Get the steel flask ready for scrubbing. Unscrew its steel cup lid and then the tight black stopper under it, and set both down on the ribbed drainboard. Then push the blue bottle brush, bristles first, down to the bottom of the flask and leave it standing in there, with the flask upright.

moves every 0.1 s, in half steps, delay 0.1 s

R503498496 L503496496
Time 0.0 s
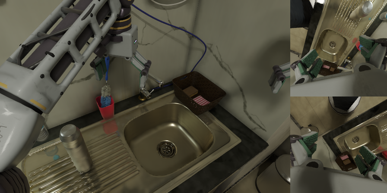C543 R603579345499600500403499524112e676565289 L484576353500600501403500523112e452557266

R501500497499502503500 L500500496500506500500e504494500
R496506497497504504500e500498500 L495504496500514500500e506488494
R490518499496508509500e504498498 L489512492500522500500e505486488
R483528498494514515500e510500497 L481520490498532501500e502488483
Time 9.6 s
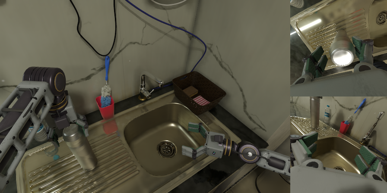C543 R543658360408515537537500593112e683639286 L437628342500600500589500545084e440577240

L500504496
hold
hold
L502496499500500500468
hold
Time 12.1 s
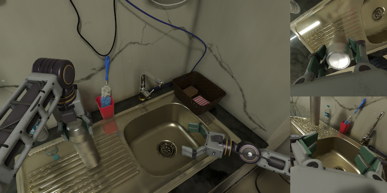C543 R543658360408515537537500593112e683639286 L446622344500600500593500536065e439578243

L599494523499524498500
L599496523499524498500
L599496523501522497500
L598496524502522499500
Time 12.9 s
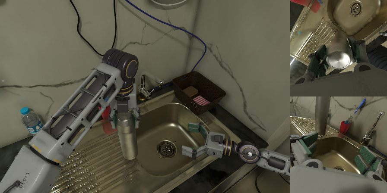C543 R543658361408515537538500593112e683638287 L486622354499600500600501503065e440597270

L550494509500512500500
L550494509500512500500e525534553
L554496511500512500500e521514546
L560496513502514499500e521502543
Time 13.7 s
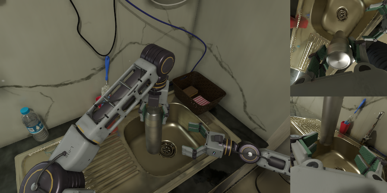C543 R543658361408515537537500593112e683638287 L511622361500600499598500482065e451607292

L584496520502516499500e542486555
L564496513502510499500e530482538
L541494507e520486523
L522494502e512494514
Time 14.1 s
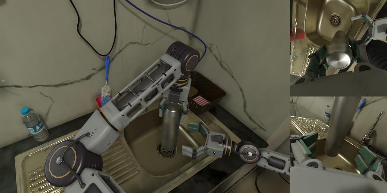C543 R544658361408515537537500593112e683638287 L528623365499600500596501471065e459604303

L508494498
hold
hold
hold
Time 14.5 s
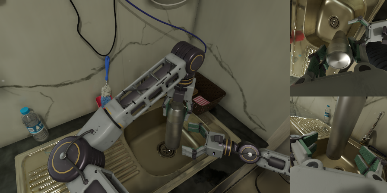C543 R543658361408515537537500593112e683638287 L530623366500600500596500471065e460603304

R498496496
R490498499
R481498503
R473500508
R462502510
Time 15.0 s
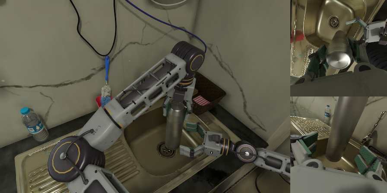C543 R540658362408515537537500593112e680639288 L530623366500600500596500471065e460603304

R458504512
R462502510
R470500508
R480500504
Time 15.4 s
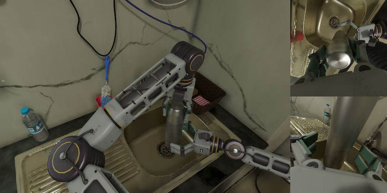C543 R532660364408515537537500593112e671641290 L530623366500600500596500471065e460603304

R488498502
hold
hold
hold
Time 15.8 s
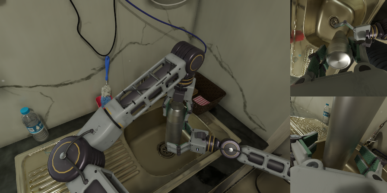C543 R529660366408515537537500593112e668642290 L530623366500600500596500471065e460603304

hold
R500496496500500500460
R500496496500500500460
R502496495500500500460
R503494496500500500460
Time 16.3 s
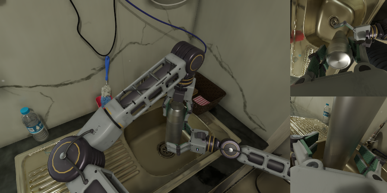C543 R529660365408515537537500593104e668641290 L530623366500600500596500471065e460603304

R503494496500500500465
hold
R501496497
hold
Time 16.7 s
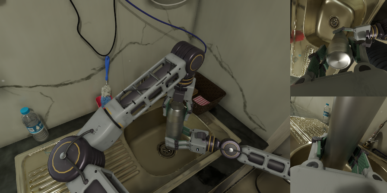C543 R529660365408515537537500593064e668641290 L530622366500600500596500471065e460603304

L503494496498496501500
Re495504498 L503494496498476501500e500486500
L503494496500450500500
L502494499500428500500
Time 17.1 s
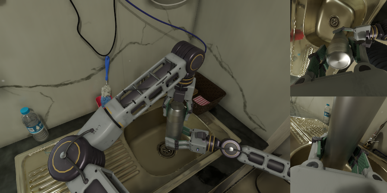C543 R529660365408515535536500593064e667643289 L530622366500600499597500476065e460602304

L502496499501418502500
L502496499503414501500e501496497
L504496498503414501500
L504494498503418501500
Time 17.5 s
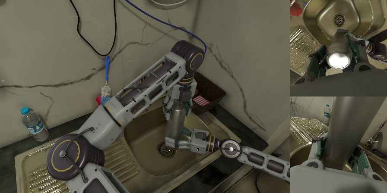C543 R529660365408514537537500593064e667643289 L530622366500600498595501531065e460601304

L504496498503418501500
R500496496501500497500 L504496498503418501500
L504496498504416503500e502498499
R497496495 L504494498504418503500
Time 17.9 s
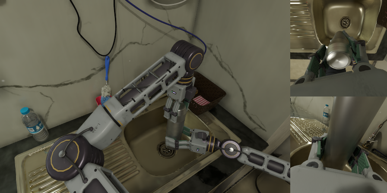C543 R530660366408513537538501593064e668644289 L530622366500600498560501580065e460601304

L504494498504416503500
L504496500504416503500
L504496500505418502500e498494496
L503496501506418503500
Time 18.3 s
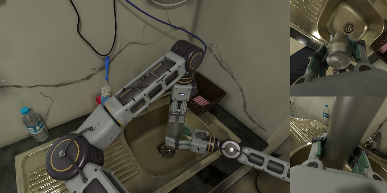C543 R530660366408513538538501592064e667644289 L530622366500600497502503600065e460601304

L503494501506418503500
L503496501505418504500
L503496501506416506500
L501496502507416505500
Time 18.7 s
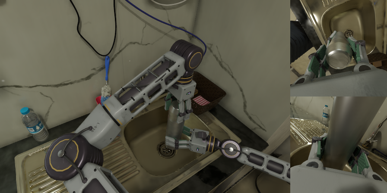C543 R530660366408513538538502592064e667645289 L530622365501600497445504583064e460600304

L501496502507418505500
L501496502506418506500
L501496502507424508500e500496500
L499496503507436508500
